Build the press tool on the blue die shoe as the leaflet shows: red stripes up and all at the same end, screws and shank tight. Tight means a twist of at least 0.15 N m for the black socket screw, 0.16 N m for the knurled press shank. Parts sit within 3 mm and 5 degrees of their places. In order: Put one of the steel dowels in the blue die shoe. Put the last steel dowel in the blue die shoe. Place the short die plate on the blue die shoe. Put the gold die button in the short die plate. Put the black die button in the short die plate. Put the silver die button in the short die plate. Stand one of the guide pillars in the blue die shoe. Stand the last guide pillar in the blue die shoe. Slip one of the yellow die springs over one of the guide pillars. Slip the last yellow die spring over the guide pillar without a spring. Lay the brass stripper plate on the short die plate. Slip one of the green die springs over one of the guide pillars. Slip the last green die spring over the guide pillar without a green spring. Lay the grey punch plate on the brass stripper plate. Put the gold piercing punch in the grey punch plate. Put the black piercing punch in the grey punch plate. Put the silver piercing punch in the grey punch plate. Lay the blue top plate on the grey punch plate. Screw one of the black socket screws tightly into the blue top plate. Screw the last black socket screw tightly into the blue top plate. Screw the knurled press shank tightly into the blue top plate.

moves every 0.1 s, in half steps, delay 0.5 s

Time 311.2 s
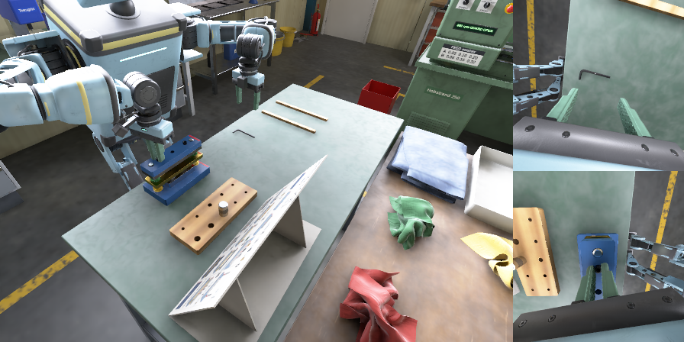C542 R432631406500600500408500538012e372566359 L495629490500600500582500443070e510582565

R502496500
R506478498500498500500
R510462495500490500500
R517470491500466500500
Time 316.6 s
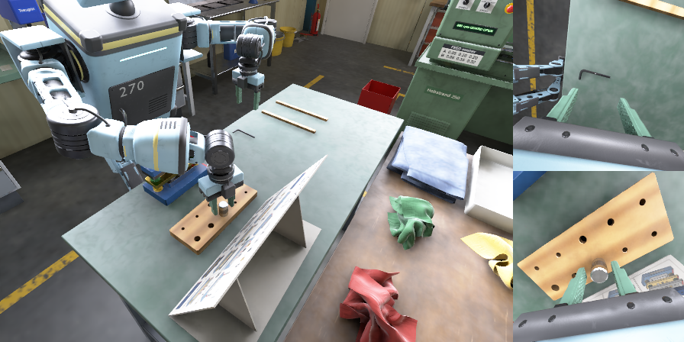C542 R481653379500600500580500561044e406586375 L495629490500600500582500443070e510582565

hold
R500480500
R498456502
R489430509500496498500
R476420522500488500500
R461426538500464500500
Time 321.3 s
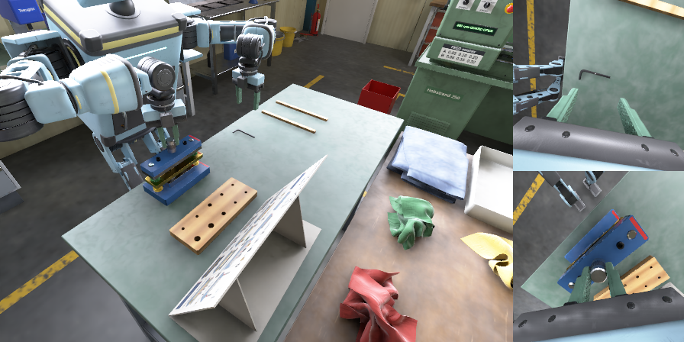C542 R439626417500600500594500533026e384568363 L495629490500600500582501443070e510582565

R498500500502616500500
R498500500502616500500
R498500500500616500500e500486504
R498500502500616500500
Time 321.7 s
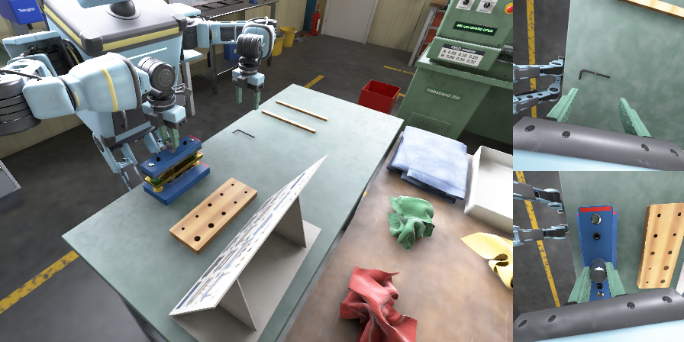C542 R439626417500600500586500449026e384566363 L495629490500600500582500443070e510582565

R498500502502616500500e498484504
R500500502502616500500
R500500502502616500500
R500500502502616500500e500486504
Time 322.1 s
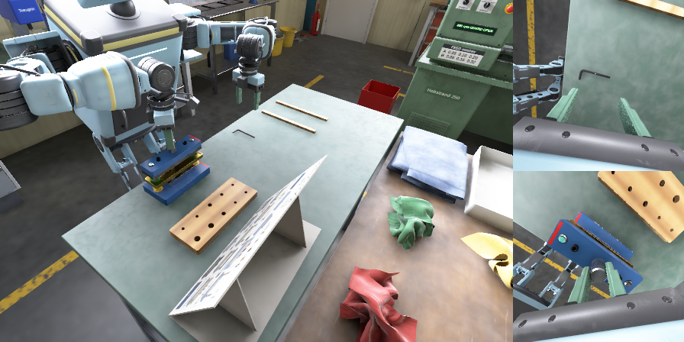C542 R440626417500600501515501401026e384564364 L495629490500600500582500443070e510582565

R500500502502616500500
R500500502500616500500
R500500502500616500500e500484504
R500500502500608500500
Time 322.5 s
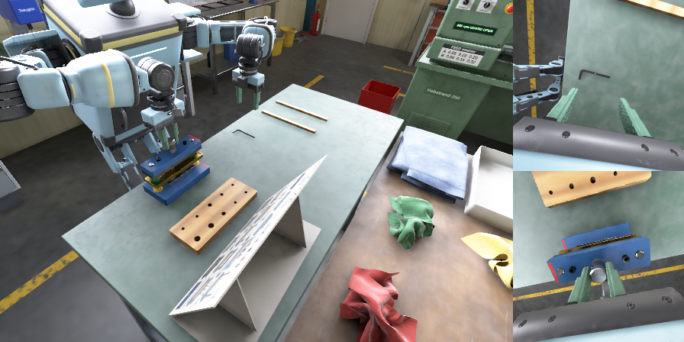C542 R440626417501600500426501432026e384560364 L495629490500600500582500443070e510582565

R500500502500568500500
hold
R500500502500504500500
hold
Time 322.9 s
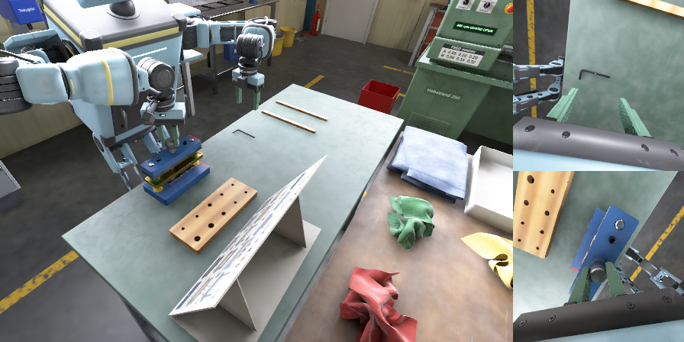C542 R440626417501600500401501513026e384556365 L495629490500600500582500443070e510582565

hold
R500498500500500500500
hold
hold
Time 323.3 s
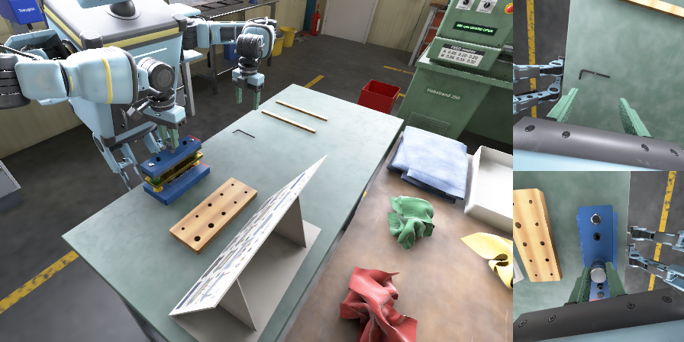C542 R440626416501600500409501542026e384555366 L495629490500600500582500443070e510582565

hold
R500500502500452500515e500518494
R500500502500404500509
R500502500500386500500e501536490
R500502500500384500500
R500500500500384500500
R500500500500382500500
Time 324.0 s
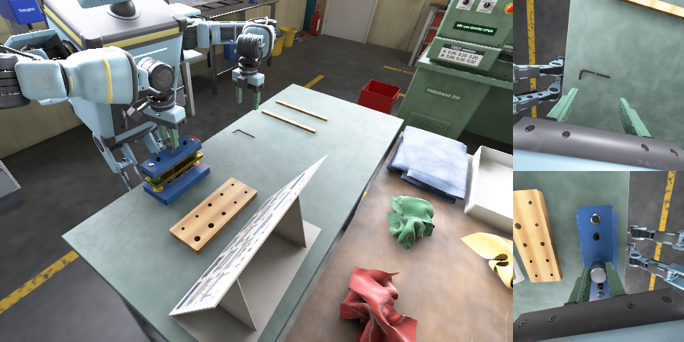C542 R440626416501600500410501543026e384555366 L495629490500600500582500443070e510582565

R500500500500382500500e498510496
R500500500500384500500
R500500498500384500500
R500500498500382500500e500510498
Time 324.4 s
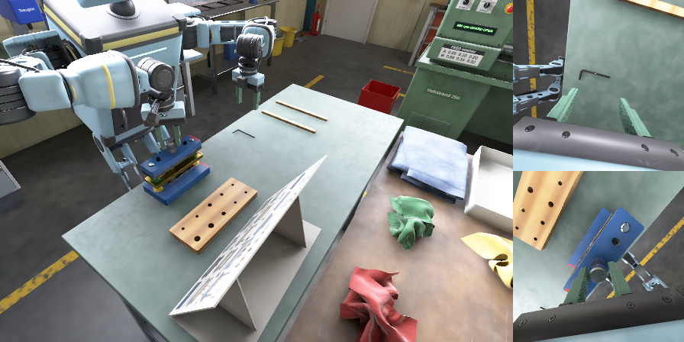C542 R440626417501600500406501467035e384562364 L495629490500600500582500443070e510582565

R500500500500382500500
R500500502500382500500
R500502502500384500500e504510500
R500500500500382500500
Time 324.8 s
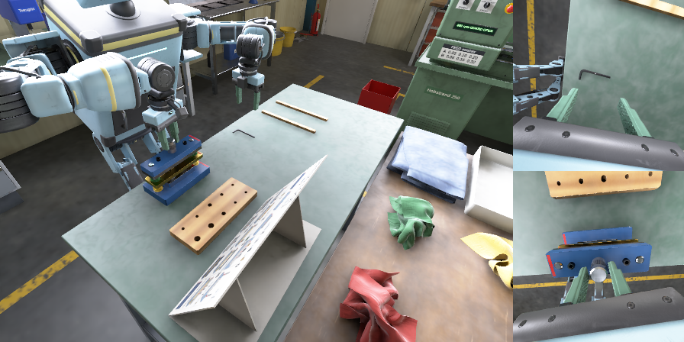C542 R440626418500600501466501406035e384565363 L495629490500600500582501443070e510582565

R500500500500382500500
R500500498500384500500e502510500
R500500498500384500500
R500500500500382500500e504506502
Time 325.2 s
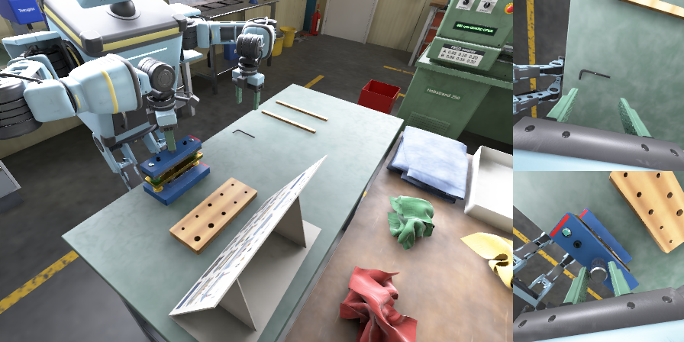C542 R439626418499600500560501420035e384568363 L495629490500600500582500443070e510582565

R500502502500382500500
R500500500500382500500
R500500500500384502500e500506498
R500500500500384500500
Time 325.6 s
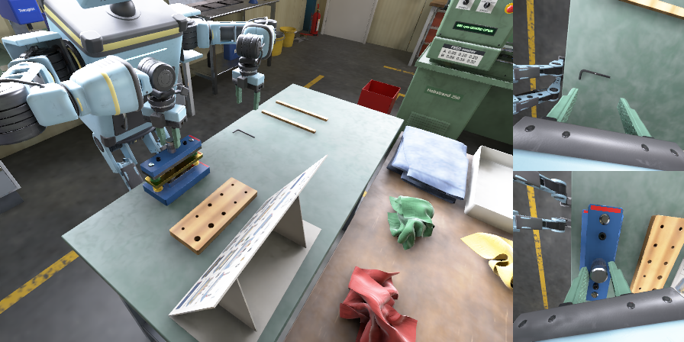C542 R439626417499600500600501495035e385570363 L495629490500600500582500443070e510582565

R500500500500382500500
R500500500500382500500e500506500
R500500500500384500500
R500500500500390500500
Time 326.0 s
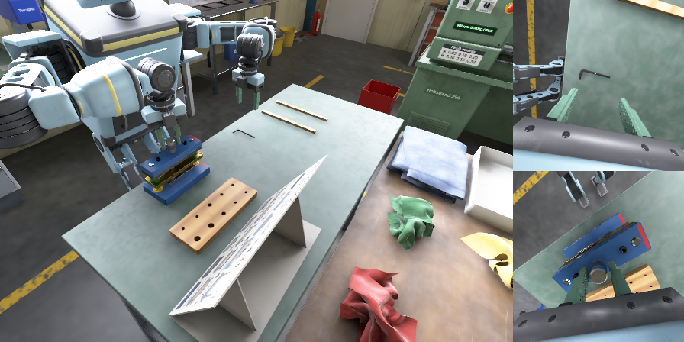C542 R439626417500600499567501574035e385572363 L495629490500600500582500443070e510582565

R500500500500426500500
hold
R500500500
hold
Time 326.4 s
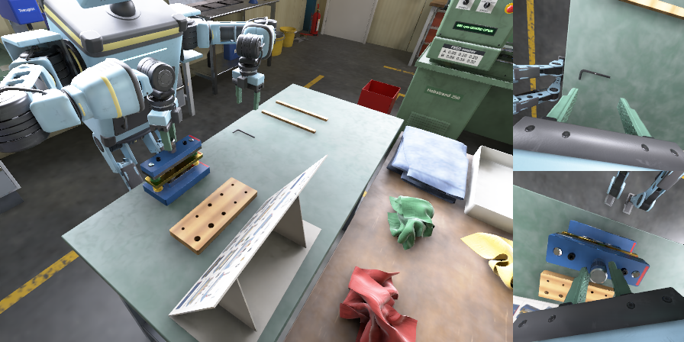C542 R439626416500600499496501600035e385574362 L495629490500600500582500443070e510582565

R500500500500506500465
R500500500500544500500e500490500
R500500500500588500500
R500500500500612500500
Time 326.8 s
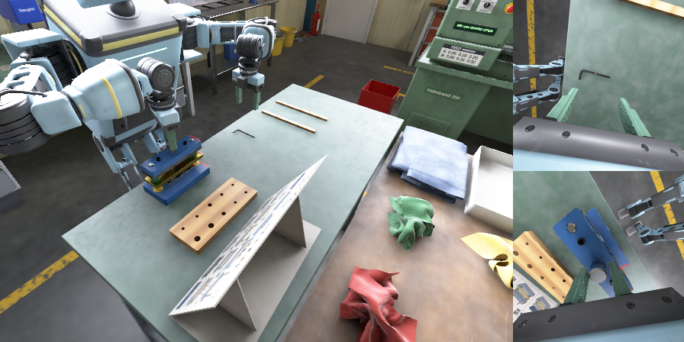C542 R440626416501600500445501583035e385575362 L495629490500600500582501443070e510582565

R500500500500618500500
R500500500500618500500e500488502
R500500500500616500500
R500500500500616502500
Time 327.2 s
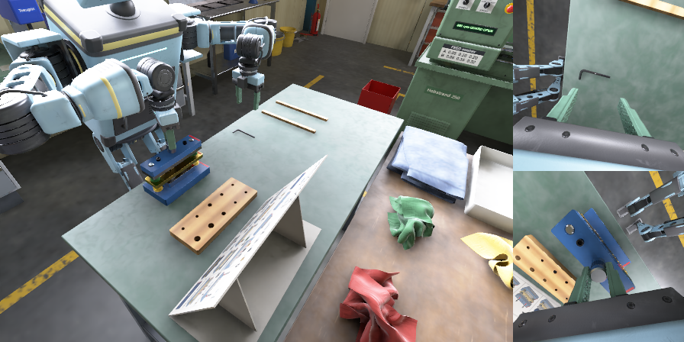C542 R440626416501600500457501590026e385574362 L495629490500600500582500443070e510582565

R498500500500616502500e502490502
R498500500500618500500
R498500500500618500500
R498500500500618502500e500488502
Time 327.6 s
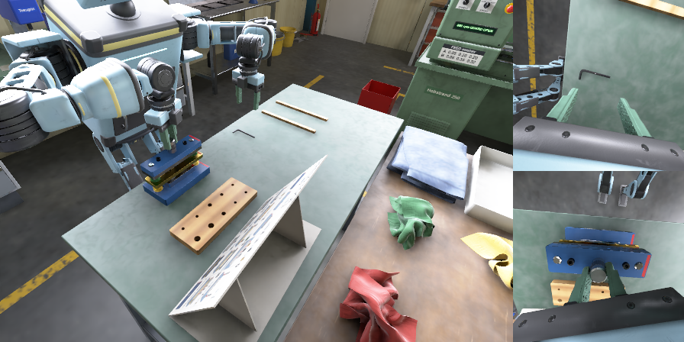C542 R439626416500600499540500592026e385573362 L495629490500600500582500443070e510582565

R500500500500616502500
R500500500500616500500
R500500500500618500500e498488500
R500500500500618500500
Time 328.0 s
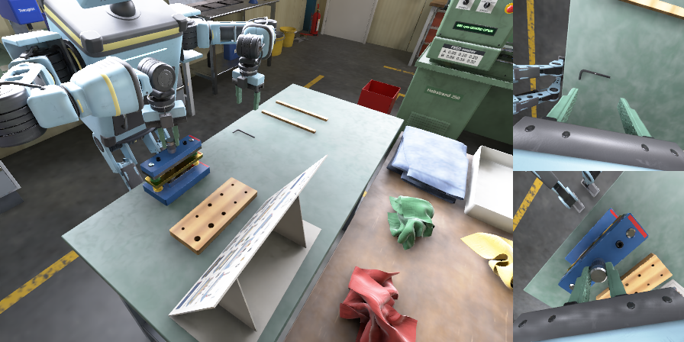C542 R439626417500600500596500528026e385571363 L495629490500600500582501443070e510582565

R500500502500616500500
R500500502500616500500e500490502
R500500500502616500500
R500500500502618500500e496486502
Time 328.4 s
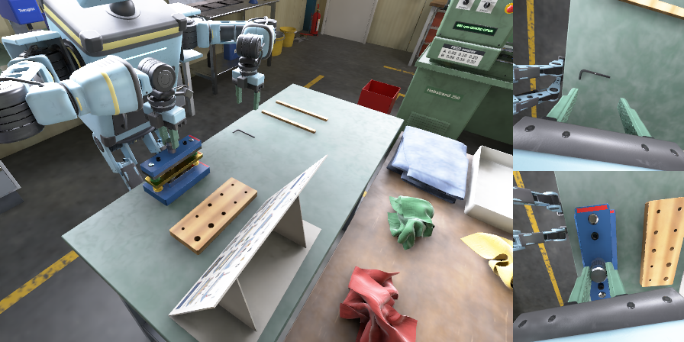C542 R439626417500600500583500444026e384569363 L495629490500600500582500443070e510582565

R500500500500618500500
R500500500500616500500
R500500500500616500500e498486502
R500500500500618500500
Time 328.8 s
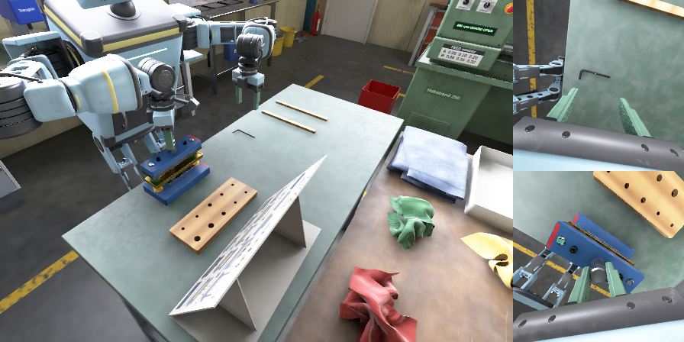C542 R439626417500600500509500400026e384567363 L495629490500600500582500443070e510582565

R500500500500618500500
R500500500500618500500e498484502
R500500500500612500500
R500500500500572500500
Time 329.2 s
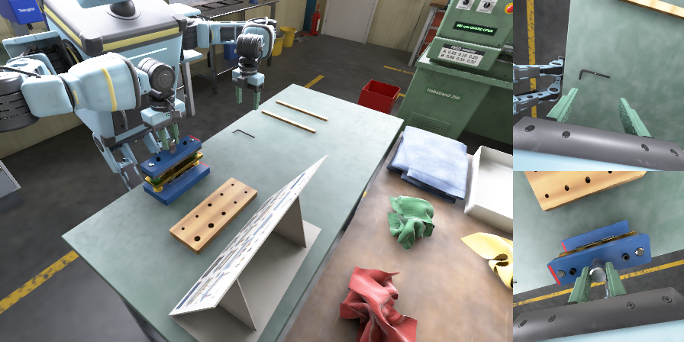C542 R440626417500600501422501437026e384563364 L495629490500600500582500443070e510582565

R500500500500528500500
hold
hold
R500500500500450500514
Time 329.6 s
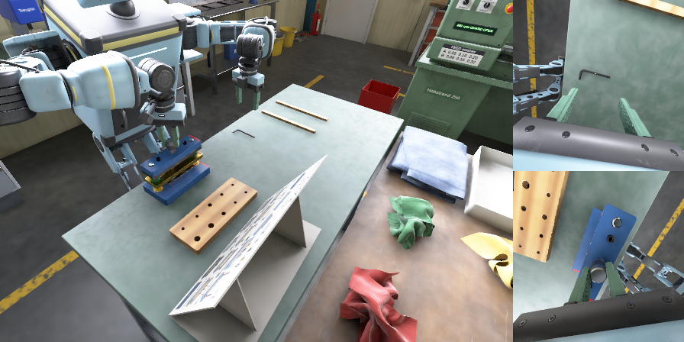C542 R440626417501600500400501510026e384561364 L495629490500600500582501443070e510582565

R500500500500402500509e498510496
R498500500500384500500
R500500500500382500500
R500500500500382500500e500510498
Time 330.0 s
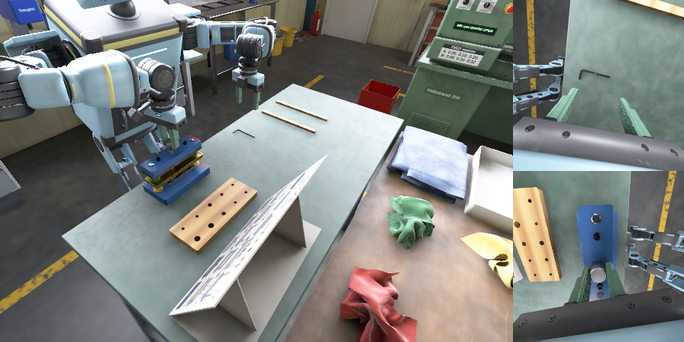C542 R440626417501600500409501542026e384560364 L495629490500600500582500443070e510582565

R500502500500382500500
R500500500500384500500
R500502500500384500500
R500500500500382500500e500508498
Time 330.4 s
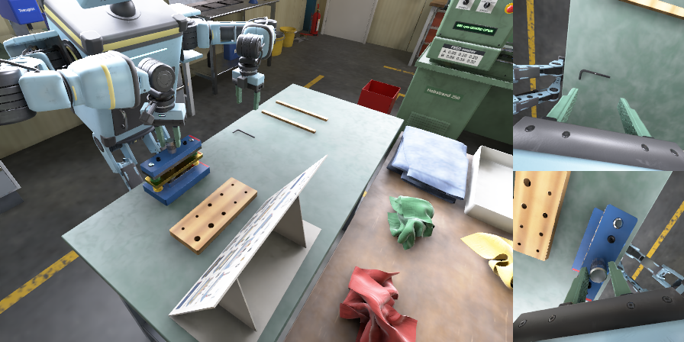C542 R440626417501600500403501474035e384563364 L495629490500600500582500443070e510582565

R500500500502382500500
R500500500500384500500
R500500500500384500500e504510500
R500500502500382500500
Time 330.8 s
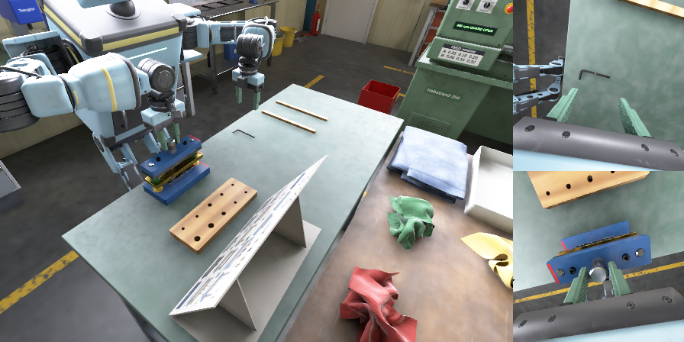C542 R440626417500600501449501414035e384565363 L495629490500600500582500443070e510582565

R500500500500382500500
R500500500500382500500e502506500
R500500500500384500500
R500500500500384500500
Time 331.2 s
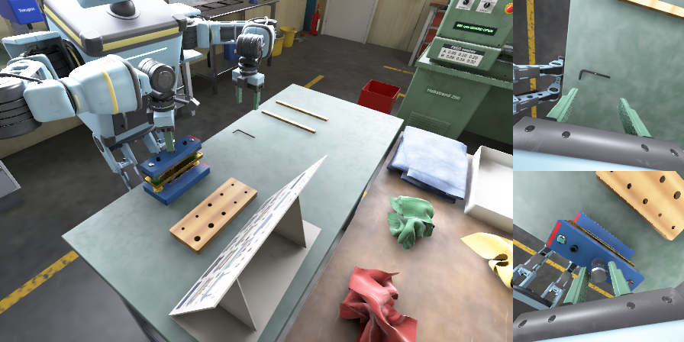C542 R439626417499600500544501410035e384568363 L495629490500600500582500443070e510582565

R500500500500382500500e502508500
R500500498500382500500
R500500498500384500500
R500500500500384500500e500506500
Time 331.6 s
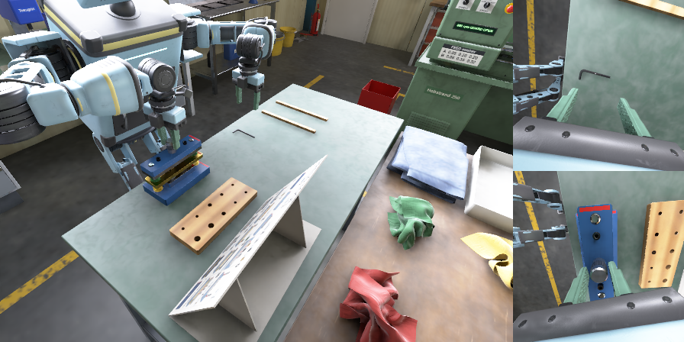C542 R439626417499600500594501466035e385569363 L495629490500600500582500443070e510582565

R500500500500384500500
R500500500500382500500
R500502500500382502500
R500500500500382500500e500500500
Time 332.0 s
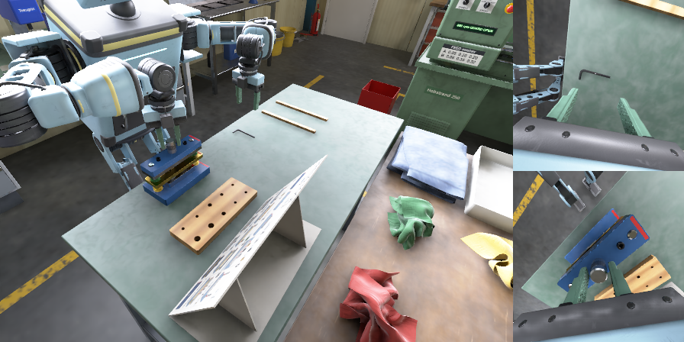C542 R439626417500600499586501551035e385571363 L495629490500600500582500443070e510582565

R500500502500392500500
R500498500498432500500
R500500500
R500500500500496500500
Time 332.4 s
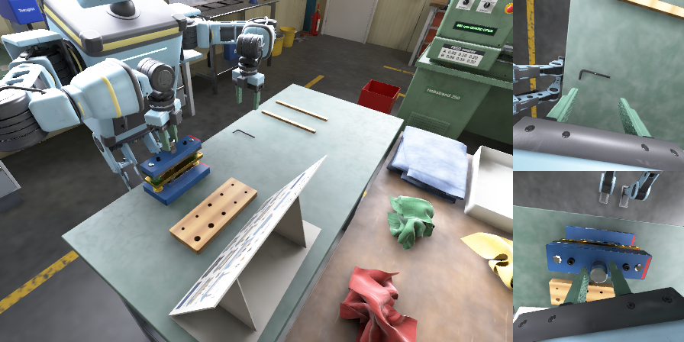C542 R439626416500600499515501599035e385574362 L495629490500600500582500443070e510582565

hold
hold
R500500500500550500465
R500500500500598500500
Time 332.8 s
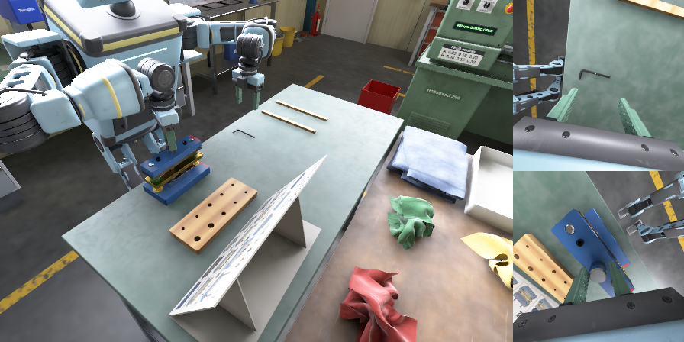C542 R440626416501600499444501583035e385574362 L495629490500600500582500443070e510582565

R500500500500616500500e500492500
R500500500500618500500
R500500500500618500500
R500500500500618500500e500490502
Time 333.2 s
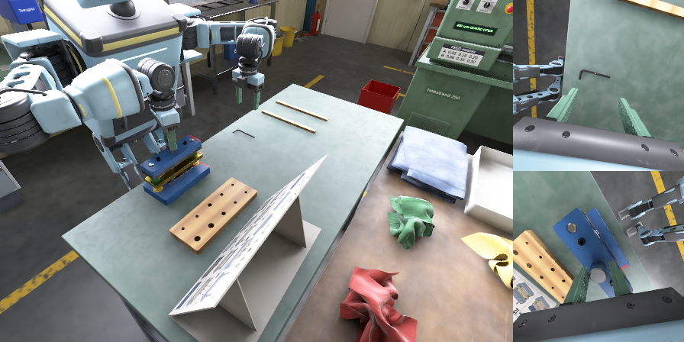C542 R439626416501600499448501585035e385574362 L495629490500600500582500443070e510582565

R500500500500616500500
R500502500500616500500
R500502500500618500500e500488502
R498500500500618500500
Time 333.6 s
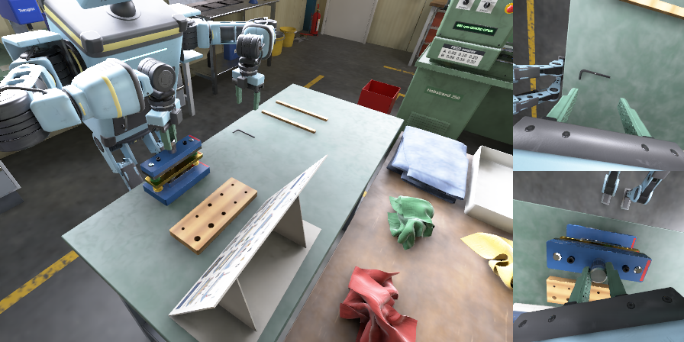C542 R439626416500600499531501595026e385573362 L495629490500600500582500443070e510582565

R498500500500618500500
R500500500500616500500
R500500500500616500500e500486502
R498500500500618500500
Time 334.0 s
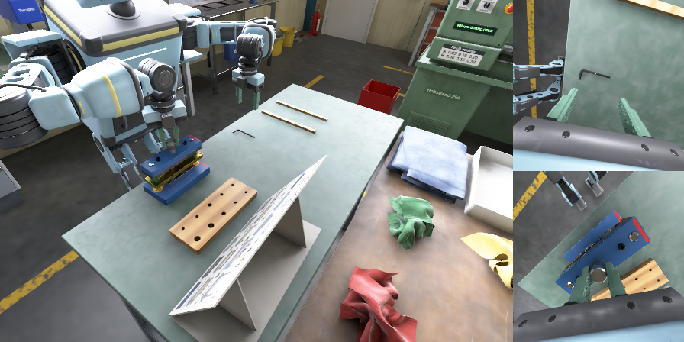C542 R439626417499600500597501526026e385571363 L495629490500600500582500443070e510582565

R498500500500618500500
R498500500500618502500e500488502
R500500500500618502500
R498500500500616500500
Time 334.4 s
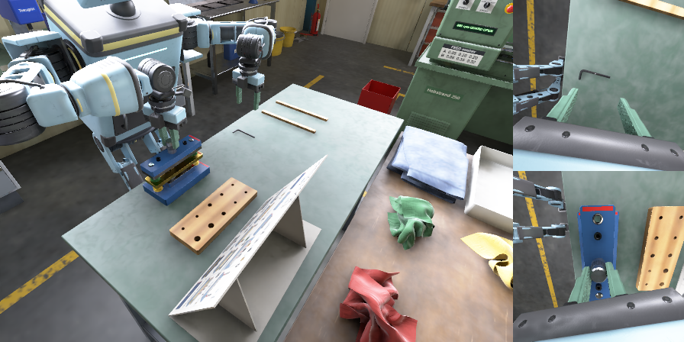C542 R439626417499600500588501452026e385570363 L495629490500600500582501443070e510582565

R498500500500618500500e498488502
R500500500500618500500
R500500500500616500500
R500500500502616500500e500486504
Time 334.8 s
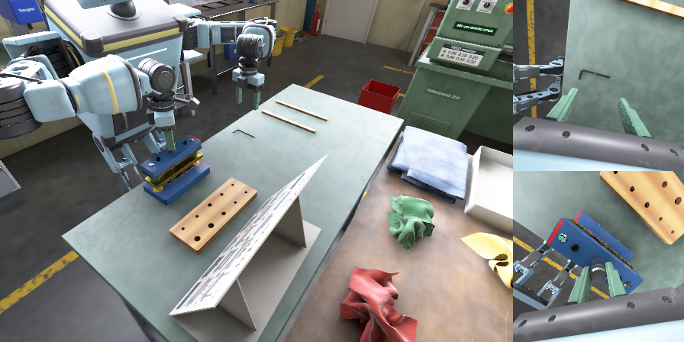C542 R440627417500600501507501400026e384567363 L495629490500600500582500443070e510582565

R500500500500618500500
R500500500500618500500
R500500500500618500500e500484504
R500500500500610500500
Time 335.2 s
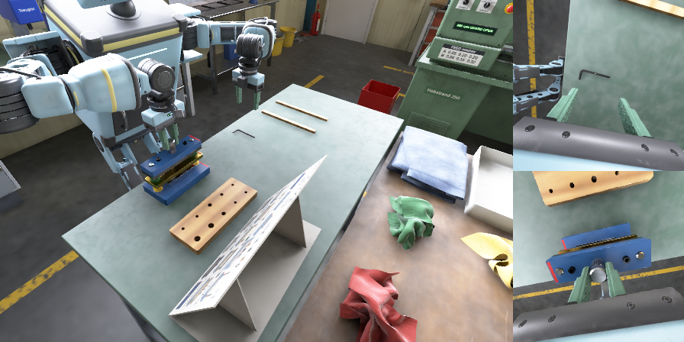C542 R440627417501600501436501424026e384565363 L495629490500600500582500443070e510582565

R500500500500568500500
hold
R500500500500504500500
hold
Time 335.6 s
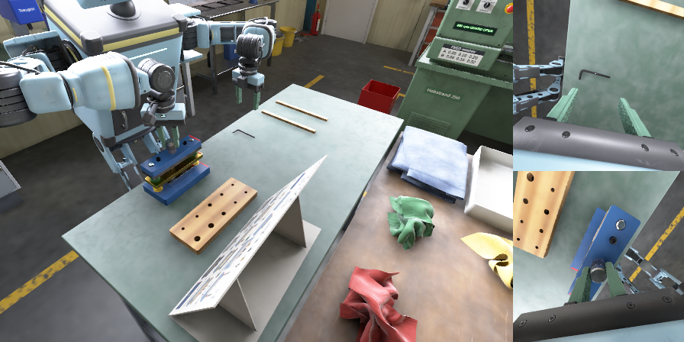C542 R440627417501600500400501501026e384562364 L495629490500600500582500443070e510582565

hold
R500500500500450500514
R500500500500402500509
R500500500500384500500e498510496
